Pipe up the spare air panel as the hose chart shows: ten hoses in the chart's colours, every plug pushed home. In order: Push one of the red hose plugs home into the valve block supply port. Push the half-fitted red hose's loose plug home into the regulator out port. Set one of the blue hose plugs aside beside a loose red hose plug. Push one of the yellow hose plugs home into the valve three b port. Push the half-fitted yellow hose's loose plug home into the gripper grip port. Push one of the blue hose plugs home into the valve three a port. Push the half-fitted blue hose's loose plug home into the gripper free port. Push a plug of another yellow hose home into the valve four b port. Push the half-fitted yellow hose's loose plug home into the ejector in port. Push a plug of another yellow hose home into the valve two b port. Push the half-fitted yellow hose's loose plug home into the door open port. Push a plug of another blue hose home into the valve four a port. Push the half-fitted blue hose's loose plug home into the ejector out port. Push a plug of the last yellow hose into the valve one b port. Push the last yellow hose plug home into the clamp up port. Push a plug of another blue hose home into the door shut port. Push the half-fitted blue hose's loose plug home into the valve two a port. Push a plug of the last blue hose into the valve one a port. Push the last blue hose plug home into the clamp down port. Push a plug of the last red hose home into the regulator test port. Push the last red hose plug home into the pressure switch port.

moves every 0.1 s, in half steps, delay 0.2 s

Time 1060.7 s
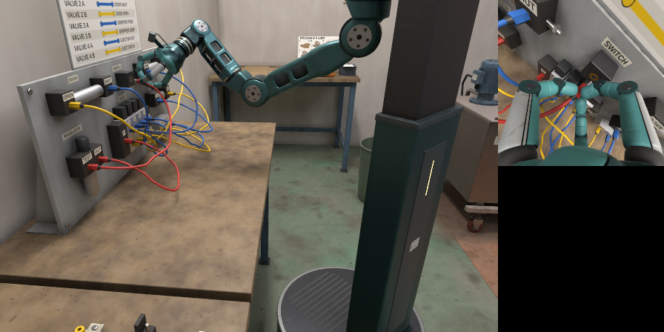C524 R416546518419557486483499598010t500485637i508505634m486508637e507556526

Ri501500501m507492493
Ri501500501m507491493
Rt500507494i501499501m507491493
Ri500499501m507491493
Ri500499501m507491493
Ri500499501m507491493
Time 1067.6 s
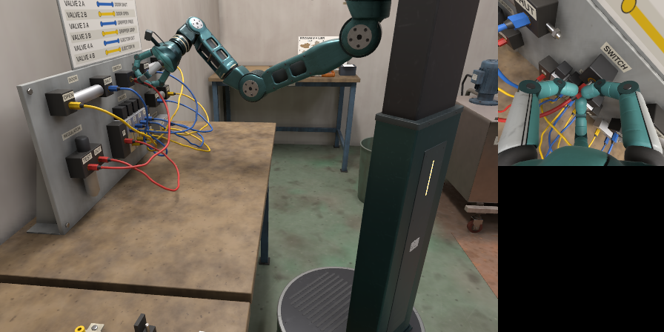C524 R414545518421559483480500598010t500486636i508505633m486508636e505552526

Ri501498501m507492494
Ri501498501m507492494
Ri501498501m507492494
Ri501498500m507492493
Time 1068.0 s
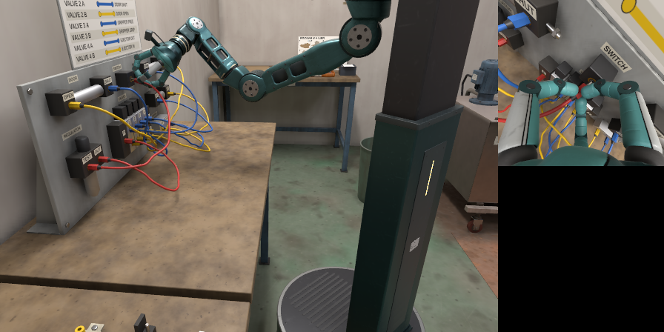C524 R414545518421559483480500598010t500486636i508505634m486508636e505552526

Rt500506496i501498500m507492493
Ri501498500m507492493
Ri501498501m507492494
Ri501498501m507492494
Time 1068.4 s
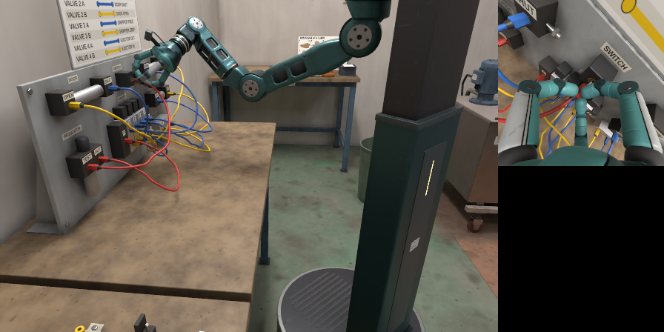C524 R414545518421559483480500598010t500486636i508505633m486508636e505552526

R500500500i501498501m507492494
R497504501i501498500m507492493
Ri501498500m507492493
R499502502i501498500m507492493
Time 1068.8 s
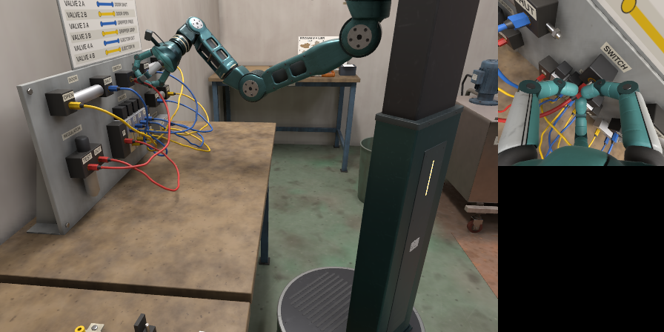C524 R414545518421559483480500598010t500486637i508505634m486508636e505552526

Ri501498501m508492493
Ri501498501m508492493
Ri501498501m508492493
Ri501498501m508492493
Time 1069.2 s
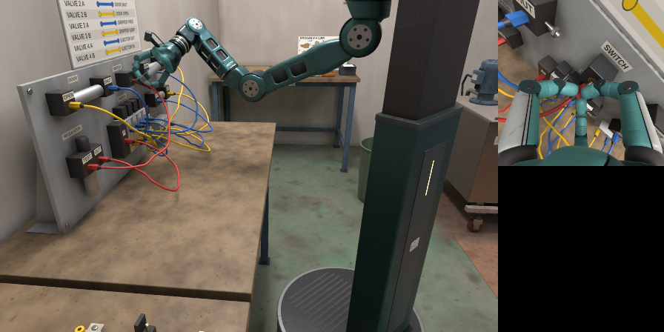C524 R414545518421559483480500598010t500486637i508505633m486508636e505552526

Ri501498501m508492493
Ri501498501m508491493
Ri501498501m508491493
Ri501499501m508491493
R497502501i501499501m508491492
Ri502499501m508491492
Ri502499501m508491492
Ri502499502m508491493
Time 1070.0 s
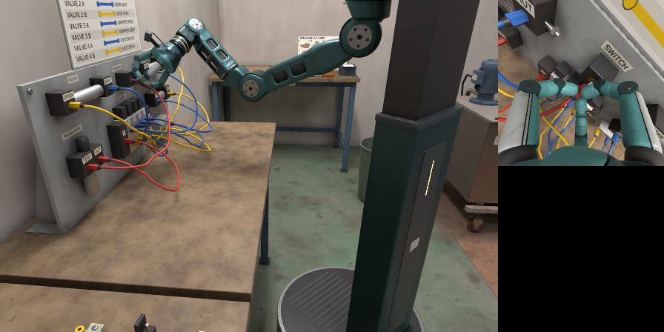C524 R414546518421559483480500598010t500486637i508505633m486508637e505552526

R498502499t500507495i502499502m508491493
Ri502498502m508492493
Ri502498502m508492492
Ri502499502m508491492
